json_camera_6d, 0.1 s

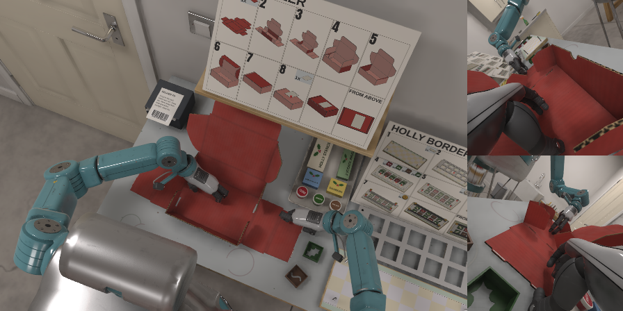R 181 205 1452, -20 29 93, -89 -46 -5, 28, tips 16 17 107, 16 76 108, 6 43 74. L -81 114 1475, 0 38 92, -94 -33 14, 60, tips 15 -10 125, 22 -85 125, 4 -86 125. Base. Camera 2281, 0 -39 -92
{"right": {"position": [0.181, 0.205, 1.452], "rotation": [-0.418, 0.837, -0.353, -0.886, -0.462, -0.048], "gripper": 0.028, "thumb": [0.016, 0.017, 0.107], "index": [0.016, 0.076, 0.108], "middle": [0.006, 0.043, 0.074]}, "left": {"position": [-0.081, 0.114, 1.475], "rotation": [-0.354, 0.864, -0.359, -0.935, -0.326, 0.138], "gripper": 0.060, "thumb": [0.015, -0.010, 0.125], "index": [0.022, -0.085, 0.125], "middle": [0.004, -0.086, 0.125]}, "base": [0.000, 0.000, 0.000]}

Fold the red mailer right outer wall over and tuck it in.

{"right": {"position": [0.175, 0.203, 1.454], "rotation": [-0.417, 0.837, -0.354, -0.885, -0.463, -0.051], "gripper": 0.027, "thumb": [0.015, 0.017, 0.107], "index": [0.016, 0.076, 0.108], "middle": [0.006, 0.043, 0.075]}, "left": {"position": [-0.084, 0.118, 1.483], "rotation": [-0.352, 0.861, -0.366, -0.936, -0.321, 0.146], "gripper": 0.063, "thumb": [0.018, -0.008, 0.125], "index": [0.022, -0.085, 0.125], "middle": [0.004, -0.087, 0.125]}, "base": [0.000, 0.000, 0.000]}
